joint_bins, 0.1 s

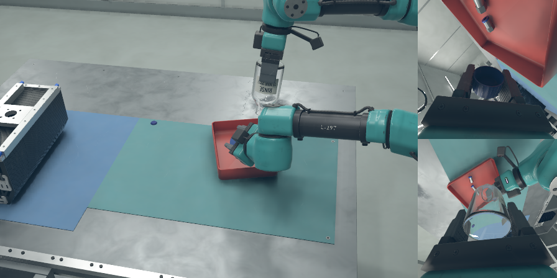R joints -13 60 30 -12 86 -161, 832 -162 274, 12 16 -98, 10 98 17, 70. L joints -15 79 29 45 40 -39, 906 -120 92, 46 -78 -42, 55 62 -56, 46. Camera 862 901 881, 9 -79 -61, -100 -9 -4

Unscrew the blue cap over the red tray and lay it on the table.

132 122 135 143 126 143 162 129 125 133 133 125 147 98
